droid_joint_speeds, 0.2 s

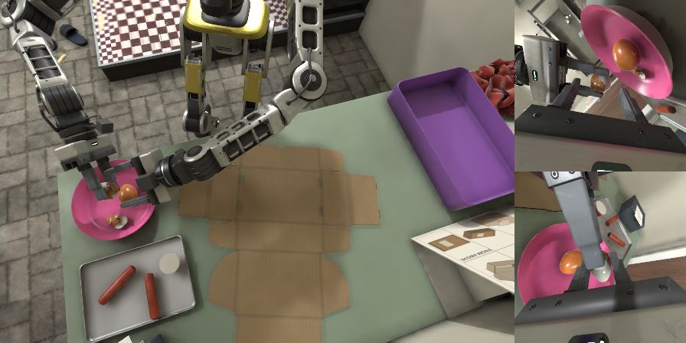R joints 62 45 -65 95 54 -40 -46, 617 -136 891, 71 45 -54, 63 -8 77, 36. L joints 72 13 -79 60 126 -29 156, 608 -107 901, 31 -89 -34, 71 45 -54, 70. Torso joints 329. Base. Camera 743 202 1498, -35 -1 -94, -15 99 4

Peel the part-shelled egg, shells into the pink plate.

[0.00, 0.00, 0.00, 0.00, 0.00, 0.00, 0.00, 0.69, 0.11, 0.35, -0.14, 0.40, 0.13, 0.06, 0.07, 0.36, 0.000, 0.000, 0.000, 0.00]
